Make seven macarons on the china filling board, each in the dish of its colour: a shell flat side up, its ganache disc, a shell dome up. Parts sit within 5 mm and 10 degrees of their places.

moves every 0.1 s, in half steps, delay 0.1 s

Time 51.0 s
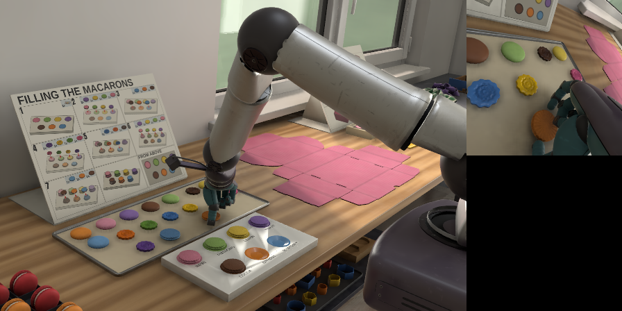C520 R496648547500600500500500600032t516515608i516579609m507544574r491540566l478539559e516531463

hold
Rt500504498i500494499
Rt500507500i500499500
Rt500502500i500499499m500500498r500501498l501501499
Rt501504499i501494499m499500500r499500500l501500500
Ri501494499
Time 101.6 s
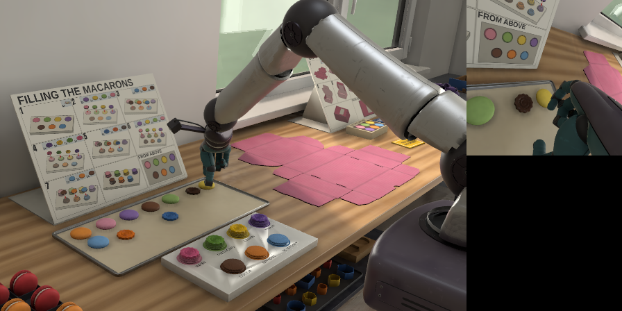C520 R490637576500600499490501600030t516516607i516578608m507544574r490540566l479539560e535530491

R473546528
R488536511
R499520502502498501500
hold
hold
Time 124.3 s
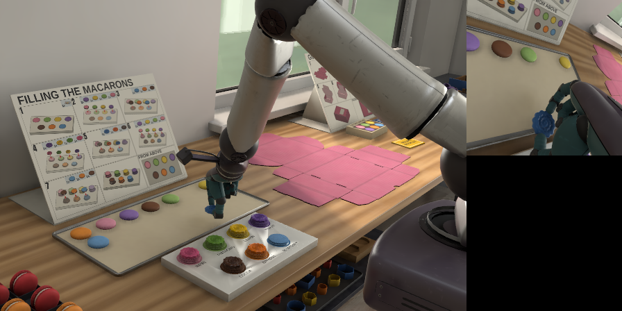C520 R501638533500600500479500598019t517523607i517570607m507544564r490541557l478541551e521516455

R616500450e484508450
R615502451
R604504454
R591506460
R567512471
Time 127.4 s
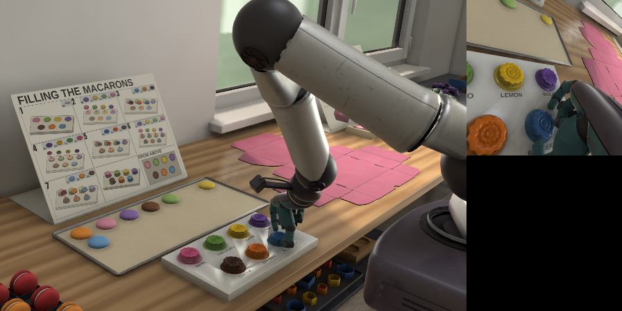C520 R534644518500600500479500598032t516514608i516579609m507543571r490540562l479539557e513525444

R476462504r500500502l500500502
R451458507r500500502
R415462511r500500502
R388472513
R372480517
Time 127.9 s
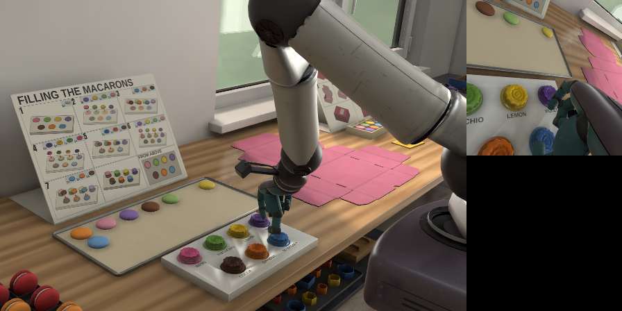C520 R524636520500600500479500598032t516514608i516579609m507543574r490540565l478539559e518516442

R365486517
R365490517
R366494518
R368496519
R366498518
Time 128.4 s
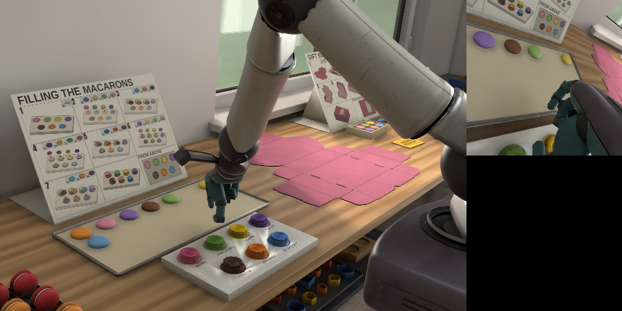C520 R495634523500600500479500598032t516514608i516579609m507543574r490540566l478539559e521513445

R367500516e486534541
R366500518e482542543
R366502518e480554544
R365504520e475566544
R366510518e472582541
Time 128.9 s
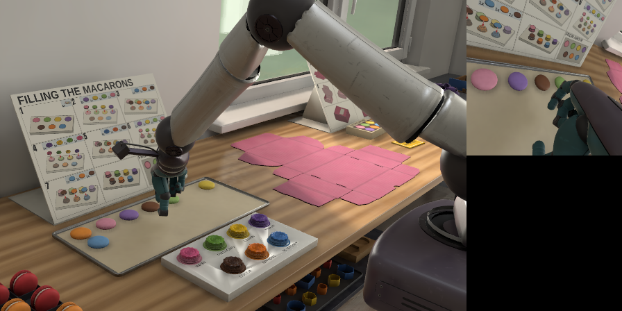C520 R466635528500600500479500598032t516514608i516579609m507543574r490540566l478539559e518520454

R369516517e467598541
R387530515e471606536
R411540511e474606531
R446544507e481586519
R475540503e488560511
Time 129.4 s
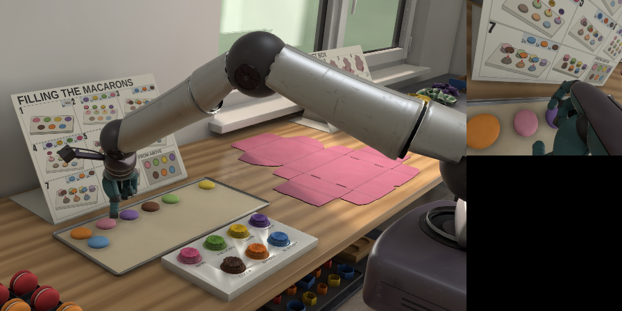C520 R441641531501600500479500598032t516514608i516579609m507543574r490540566l478539559e512539462

R494526501e492534505
R500512500e498516503
Re499508502
hold
R502498501500502500500
hold
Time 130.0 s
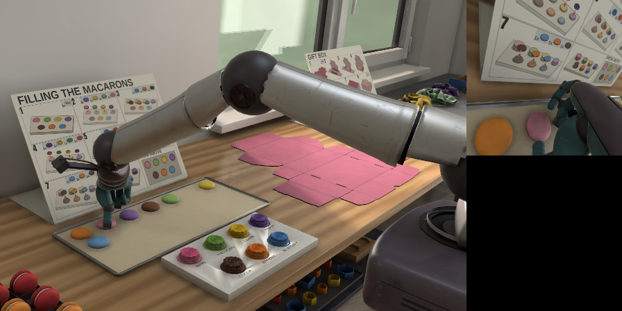C520 R439645531500600500479500598032t516514608i516579609m507543574r490540566l478539559e511547463

hold
hold
hold
R506502499
R506508499
R504510498
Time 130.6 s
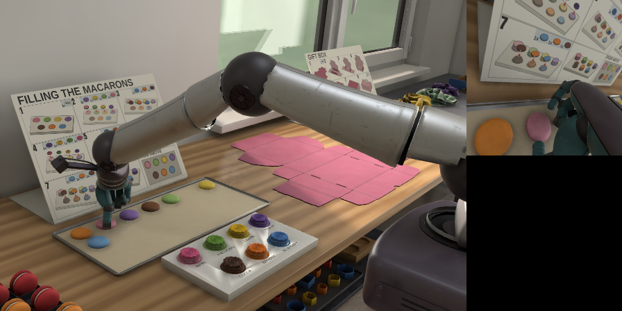C520 R439646531500600500480500598032t516514608i516579609m507543574r490540566l478539559e511547463

R503512499
R503512499
R503512499
R503510499
R503508499
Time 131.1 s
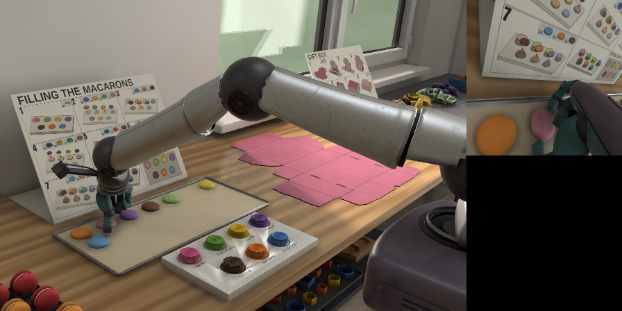C520 R439649531500600500480500598032t516514608i516579609m507543574r490540566l478539559e511550463

hold
hold
Rt500503499i500496499
Rt501509500i501494500
Rt500503500i500497500m500500499r500500499
Rt501504499i501496499m500500497r500500497l501500497
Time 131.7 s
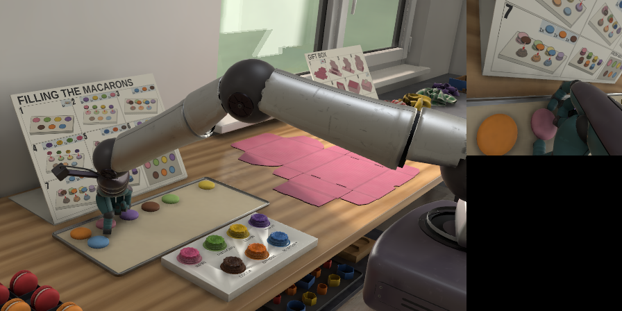C520 R439649531500600500480500598025t516519607i516575608m507543574r490540566l478539559e510550463

R503502499
Rm500500497r500500497
Rt500503499m500500497r500500497l500500498
Ri500497500m500500497l500500498
Rm500500497r500501497l500500498
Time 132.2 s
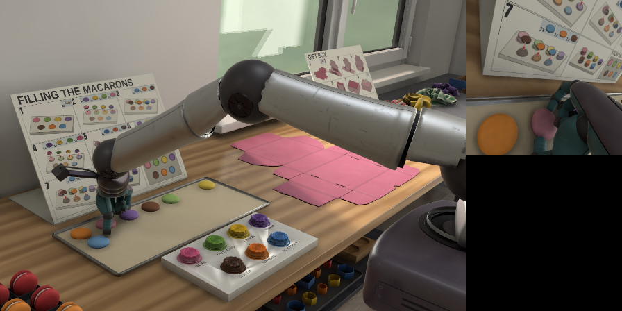C520 R439649531500600500480500598024t516520606i517574607m507543569r490540561l479540556e510550463

R503490499
R504478500m500501498l500501498
R513456494500502500500
R527436484
R554436463502504501500
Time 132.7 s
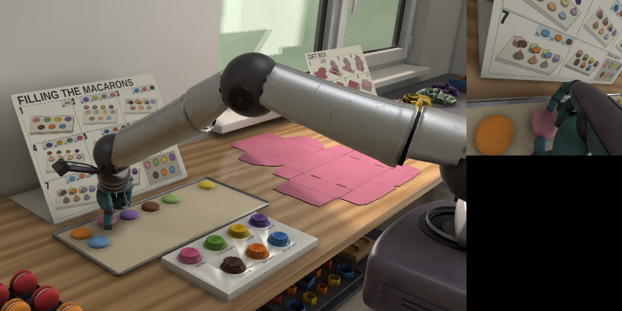C520 R440644530500600500481500598025t516520606i516574608m507544566r490541559l478541553e511544461

R581446442500506500500
R602466427500506500500
R610478422500506500500
R615488421500506500500
R615494421
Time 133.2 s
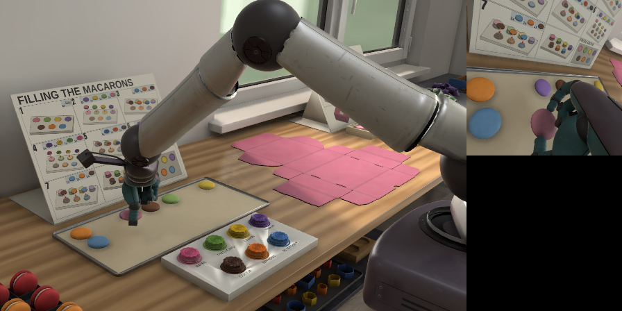C520 R460636515499600501484499599025t516520606i516574608m507544566r490541559l478541553e514523445

R615498421498506499500e520450418
R612500422498506499500e521460417
R604502428498506499500e518472422
R590504438500506500500e515484427
R565510456
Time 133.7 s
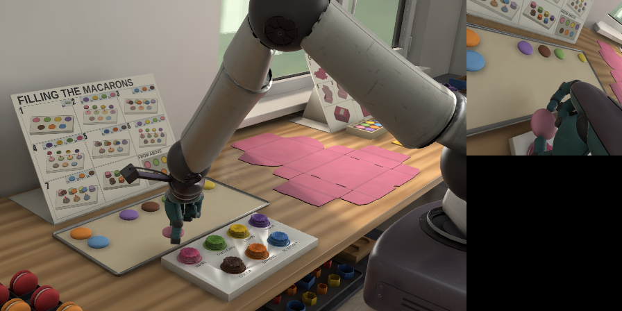C520 R481636500499600500488500599025t516520606i516574608m507544566r490541559l478541553e518516429

R543516473
R523514486499502497500
hold
hold
hold
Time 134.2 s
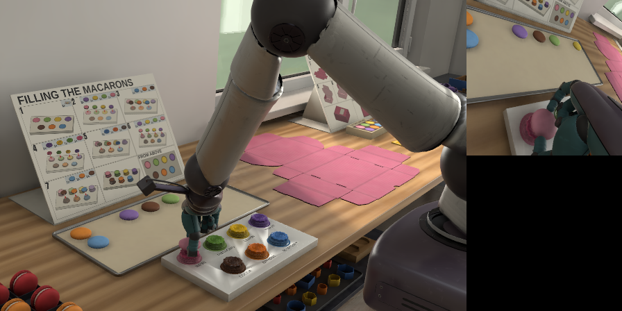C520 R488639495500600500490500600025t516520606i516574608m507544566r490541559l478541553e519516422

hold
R502502501r500501499
R502508501t500502500r500501500
R502512501l500500501
R502512501m500500501
R503510499
